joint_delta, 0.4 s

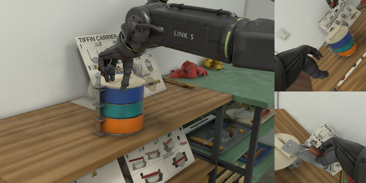R joints 119 21 -121 99 78 -72 104, 565 -76 284, -2 3 -100, 91 -41 -3, 9, tips 12 28 104, 20 49 106, 5 50 104, -8 34 54, -18 33 49. L joints 56 65 -57 102 85 -46 -11, 557 248 214, 15 -13 -98, -74 65 -19, 46, tips 13 -10 105, 20 -69 105, 6 -69 105, -8 -34 56, -18 -33 50. Torso joints 789. Base. Camera 366 941 414, 19 -94 -29, -98 -21 3

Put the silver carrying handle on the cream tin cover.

R499404487410556490536497t500502499i500498499m500499500r500500500l500500500 L500500500500500500500500t500500500i500500500l500500500 B500500500
